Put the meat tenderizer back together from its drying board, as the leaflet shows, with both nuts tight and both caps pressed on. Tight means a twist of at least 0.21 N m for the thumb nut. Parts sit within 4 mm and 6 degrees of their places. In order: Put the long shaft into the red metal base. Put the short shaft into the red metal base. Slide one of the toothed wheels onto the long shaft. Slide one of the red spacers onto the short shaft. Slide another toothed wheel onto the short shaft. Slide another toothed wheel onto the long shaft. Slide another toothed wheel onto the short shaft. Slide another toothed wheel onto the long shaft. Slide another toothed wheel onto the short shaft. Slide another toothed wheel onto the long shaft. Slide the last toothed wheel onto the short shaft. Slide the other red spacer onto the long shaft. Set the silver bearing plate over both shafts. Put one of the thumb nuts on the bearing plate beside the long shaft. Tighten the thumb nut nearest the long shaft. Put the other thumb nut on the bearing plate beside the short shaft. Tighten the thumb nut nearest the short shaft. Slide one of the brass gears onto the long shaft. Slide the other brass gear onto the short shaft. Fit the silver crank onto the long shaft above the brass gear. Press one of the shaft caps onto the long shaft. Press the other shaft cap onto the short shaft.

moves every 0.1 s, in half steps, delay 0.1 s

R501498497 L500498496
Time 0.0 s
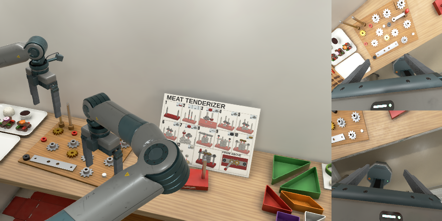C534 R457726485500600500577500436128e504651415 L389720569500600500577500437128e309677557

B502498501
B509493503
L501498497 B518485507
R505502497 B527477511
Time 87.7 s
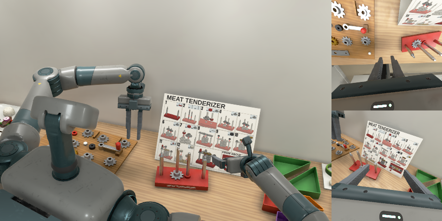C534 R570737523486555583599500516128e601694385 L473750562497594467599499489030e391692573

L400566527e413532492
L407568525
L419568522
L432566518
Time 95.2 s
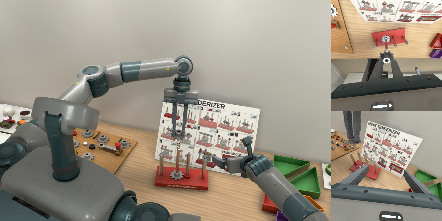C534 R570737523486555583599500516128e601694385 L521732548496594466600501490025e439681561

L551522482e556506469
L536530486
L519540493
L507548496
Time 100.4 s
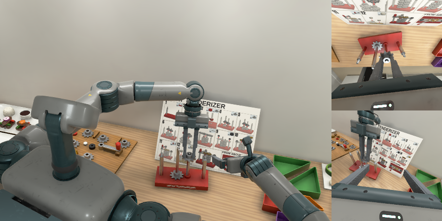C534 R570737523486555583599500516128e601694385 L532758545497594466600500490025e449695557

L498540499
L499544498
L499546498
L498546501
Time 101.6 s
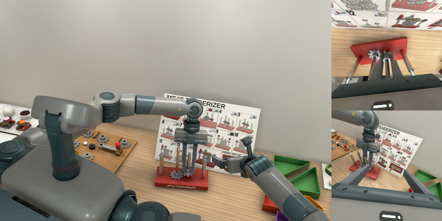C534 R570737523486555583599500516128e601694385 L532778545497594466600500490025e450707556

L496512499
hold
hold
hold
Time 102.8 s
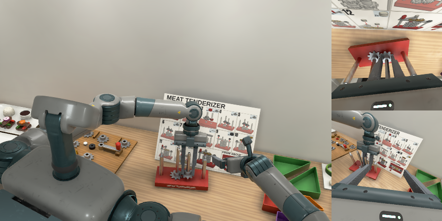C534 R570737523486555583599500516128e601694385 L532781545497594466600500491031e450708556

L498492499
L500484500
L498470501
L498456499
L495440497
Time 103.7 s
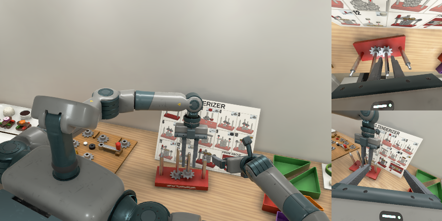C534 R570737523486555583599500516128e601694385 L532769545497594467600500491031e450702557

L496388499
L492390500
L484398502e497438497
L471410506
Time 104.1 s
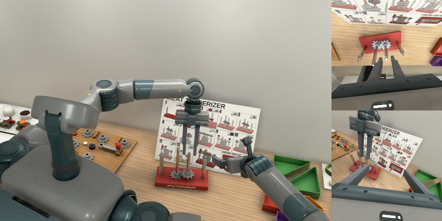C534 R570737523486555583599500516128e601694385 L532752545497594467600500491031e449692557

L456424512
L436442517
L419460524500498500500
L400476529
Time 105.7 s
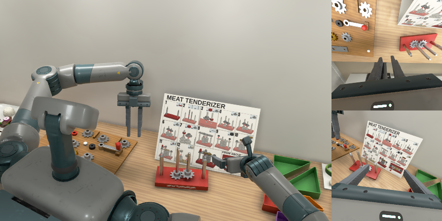C534 R570737523486555583599500516128e601694385 L473746561499594466600499496031e390690573

L378548533500498500500e391526488
Re502498506 L378546533500498500500
L378544531500496500500
L379544528
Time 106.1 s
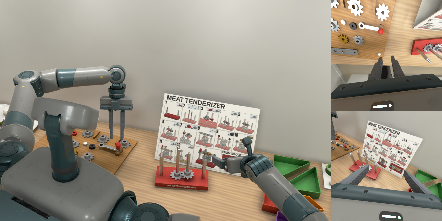C534 R570737523486555583599500516128e601695385 L455754566500594466600499497031e372694572

L381548526
L389550526500498500500
L399548525
L415548523501498502500
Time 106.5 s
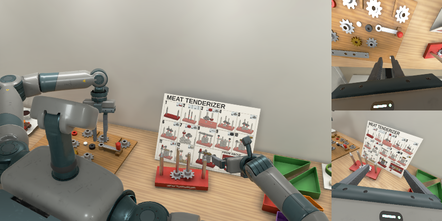C534 R570737523486555583599500516128e601694385 L437761571500594466600499499031e356697567

L429548521501498502500
L446550516
L462552512
L477552506
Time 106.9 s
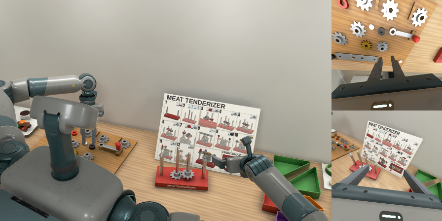C534 R569737523486555583599500516128e601694385 L425769575500594466600500500031e347701564

L488548503
L494540502
L498532501
L498520499
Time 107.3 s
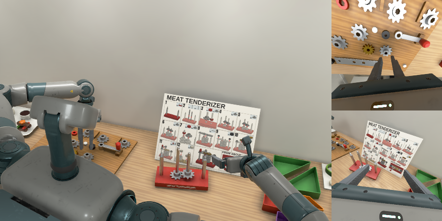C534 R570737523486555583599500516128e601694385 L422777576500594466600500500031e346704563

L499514496
hold
hold
hold
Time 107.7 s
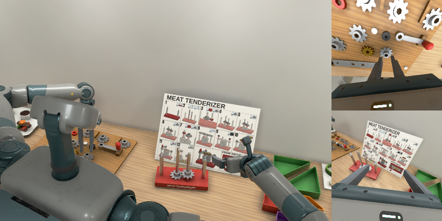C534 R569737523486555583599500516128e601694385 L422780576500594466600500500031e346705563

hold
hold
hold
L500498500
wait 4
L499500498500500500509
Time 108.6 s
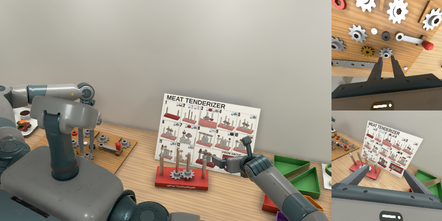C534 R570737523486555583599500516128e601694385 L422780576500594466600500500031e346706563

L499504498
L499510496
L497516497
L497522497
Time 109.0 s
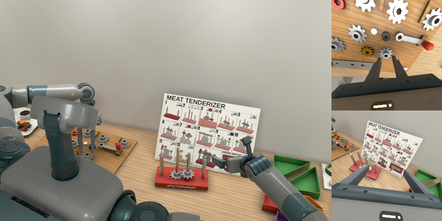C534 R570737523486555583599500516128e601694385 L422781576500594466600500500040e346706563

L497524497
L497526497
L498524499
L498520499
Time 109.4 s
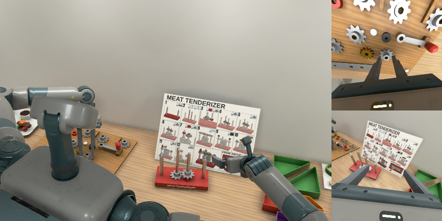C534 R570737523486555583599500516128e601694385 L422784575500594466600500500040e346707563

L498514501
hold
hold
hold
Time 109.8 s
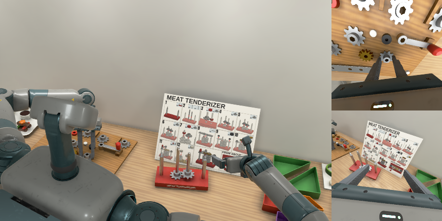C534 R570737523486555583599500516128e601694385 L422787576500594466600500500040e346709563

hold
L499498498500500500460
hold
hold
hold
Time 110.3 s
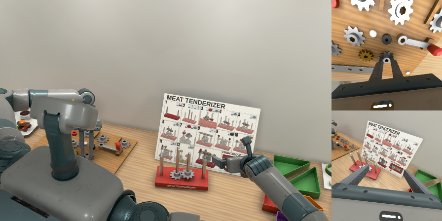C534 R570737523486555583599500516128e601694385 L422787576500594466600500500025e346709563

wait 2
L498496499
L498494499
L499486498
L499478498
L501464498
L502450499e501476502
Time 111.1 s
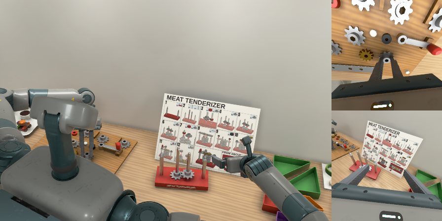C534 R570737523486555583599500516128e601694385 L422786576500594466600500500025e346708563

L504438499
L505428497
L512422493
L522416490
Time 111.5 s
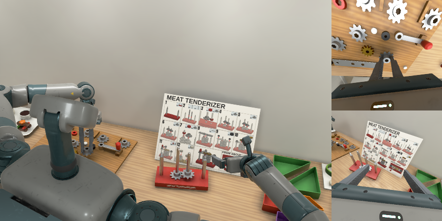C534 R570737523486555583599500516128e601693385 L422778576500594466600500500025e346704563

L539416483500502500500
L556418479
L576424474500504500500e563468527
Re501506504 L590430472498506501500
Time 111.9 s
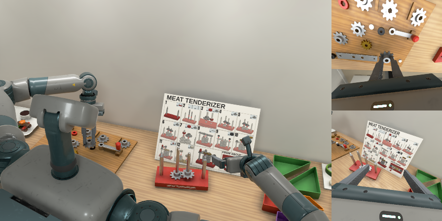C534 R569737523486555583599500516128e601693385 L427765574500594467600500500025e349700565

L598432472e591466531
L604430470499506498500
L606428470499506498500
L605428468
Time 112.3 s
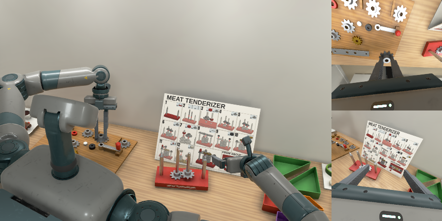C534 R570737523486555583599500516128e601694385 L442754570499594466600500497025e362695569

L605430468500506500500
L605432468e609460512
L605434466500506500500
L604438462
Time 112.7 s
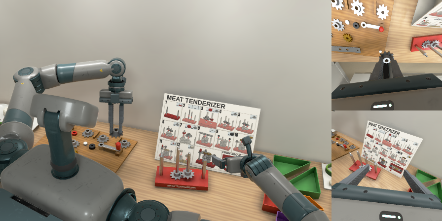C534 R570737523486555583599500516128e601694385 L459743565498594466600500494025e378689572

L603442460499504498500
L603450460501504498500
L602460462
L602468464
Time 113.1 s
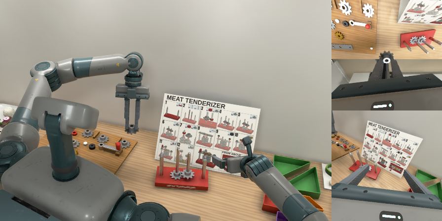C534 R570737523486555583599500516128e601695385 L475734560497594466600500491025e394684573

L601478467e606482484
L598488470
L598496472
L598502472
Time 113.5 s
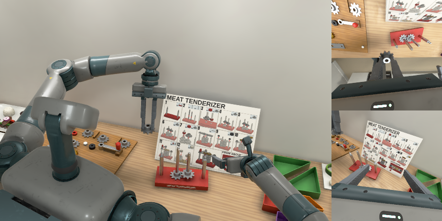C534 R570737523486555583599500516128e601695385 L492730554497594466600500491025e411681571

L598504472
L594506473
L582508474
L570512477
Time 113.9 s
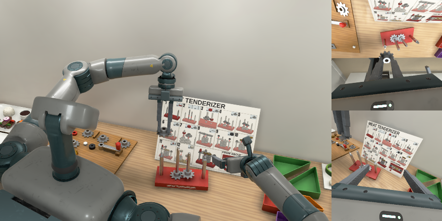C534 R570737523486555583599500516128e601695385 L508731550497594466600500491025e426681567

L555520481
L542526487
L525532491
L512536493500500500500e519516493
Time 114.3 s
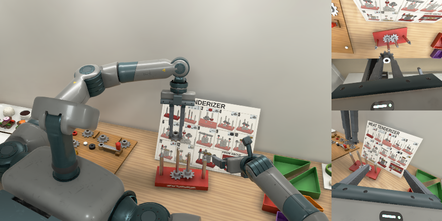C534 R570737523486555583599500516128e601695385 L518734547497594466600500491025e436682563

L505536495
L500530494
L499522496
L499514496
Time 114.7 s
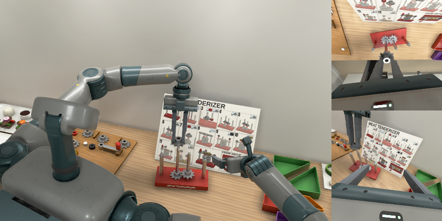C534 R570737523486555583599500516128e601695385 L520740546497594466600500491025e438684562

L498508499
hold
hold
hold
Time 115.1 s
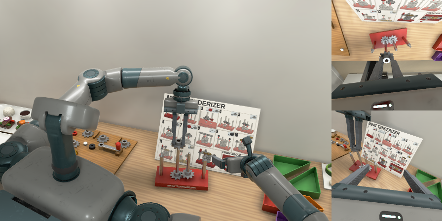C534 R570737523486555583599500516128e601695385 L520742546497594466600500491025e438686562

hold
hold
hold
L496498499
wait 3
L496500499
L498502499
L498506499
L498506499
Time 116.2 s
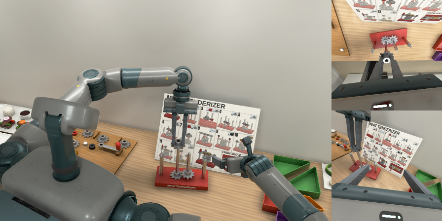C534 R570737523486555583599500516128e601695385 L520742546497594466600500491025e438686563

L498508499
L498510499
L498512499
L497514497
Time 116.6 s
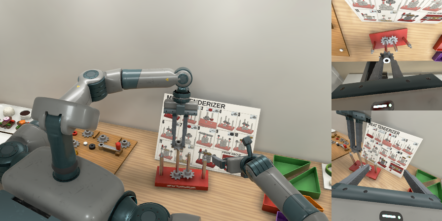C534 R570737523486555583599500516128e601695385 L520744546497594466600500491025e438687563

L495514497
L495514497
L494514500
L496512499
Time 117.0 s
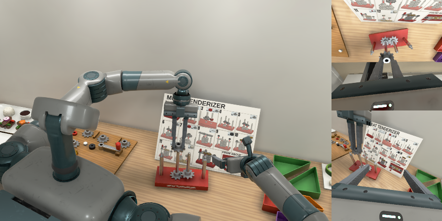C534 R570737523486555583599500516128e601695385 L520746546497594466600500491025e438688563

L498510499
L499508496
hold
L497502497
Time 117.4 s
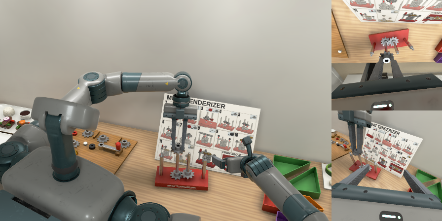C534 R570737523486555583599500516128e601695385 L520748546497594466600500491025e438689563

hold
hold
hold
L498502499
L498504499
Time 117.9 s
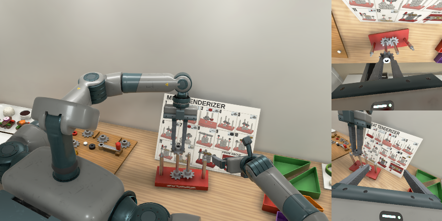C534 R570737523486555583599500516128e601695385 L520749546497594466600500491025e438690563

L498510499
L496516499
L496524501
L498530501
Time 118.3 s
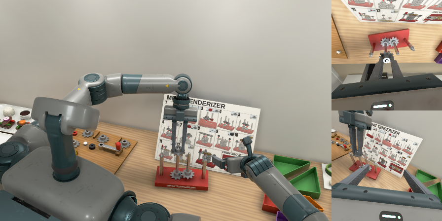C534 R570737523486555583599500516128e601695385 L520751546497594466600500491025e438690563

L500536500
L499540498
L498542499
L495542497
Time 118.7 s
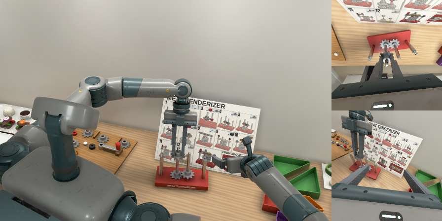C534 R570737523486555583599500516128e601695385 L521757546497594466600500491025e438694563

L496542499
L498542501
L500544500
L502546499
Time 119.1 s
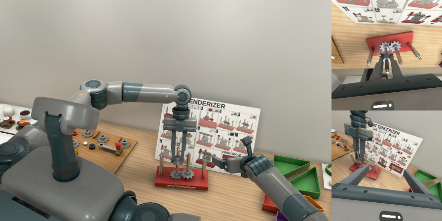C534 R570737523486555583599500516128e601695385 L520764546497594466600500491025e438698563

L498544501
L496544501
L494540500
L494538500
